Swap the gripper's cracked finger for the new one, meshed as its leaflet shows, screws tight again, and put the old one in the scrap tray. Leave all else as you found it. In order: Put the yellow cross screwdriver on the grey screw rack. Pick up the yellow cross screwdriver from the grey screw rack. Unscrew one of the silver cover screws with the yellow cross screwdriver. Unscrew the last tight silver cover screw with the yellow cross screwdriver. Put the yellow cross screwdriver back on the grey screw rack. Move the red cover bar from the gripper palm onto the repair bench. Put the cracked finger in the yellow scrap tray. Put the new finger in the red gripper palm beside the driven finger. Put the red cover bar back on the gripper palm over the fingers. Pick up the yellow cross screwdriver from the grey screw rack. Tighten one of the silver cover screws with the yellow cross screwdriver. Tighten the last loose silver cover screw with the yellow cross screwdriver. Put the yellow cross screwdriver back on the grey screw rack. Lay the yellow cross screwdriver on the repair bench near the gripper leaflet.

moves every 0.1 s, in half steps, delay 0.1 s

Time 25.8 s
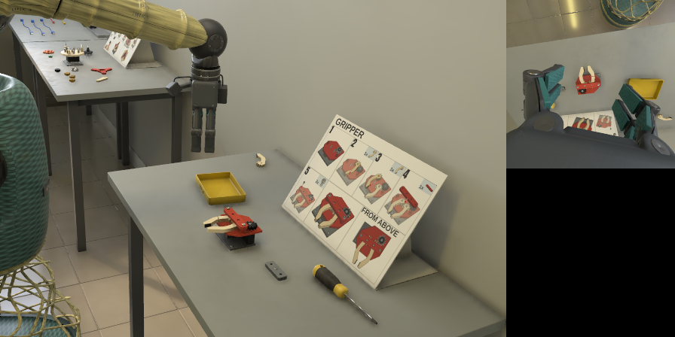C524 R482622562500600500495500600082e379535503

R588554460493516495500e564514524
R593556457489522491500e563512536
R593558457484530486500e558506557
R593556455482538482500e554504572
R593554455481542478500
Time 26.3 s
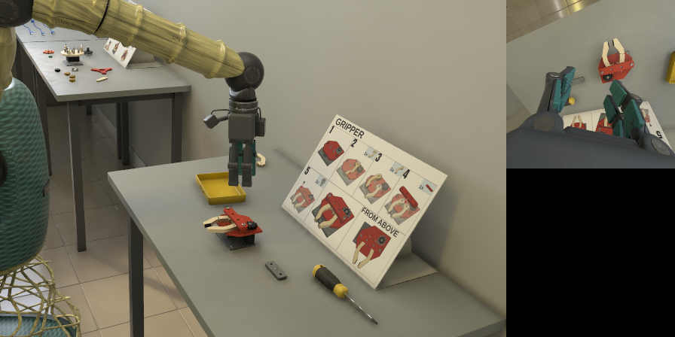C524 R504636552505599491512508599062e396538512

R595556455480544474500
R593554457480546470500
R593554459482546468500e561520607
R593554457483546466500e566532602
R595556455485544464500
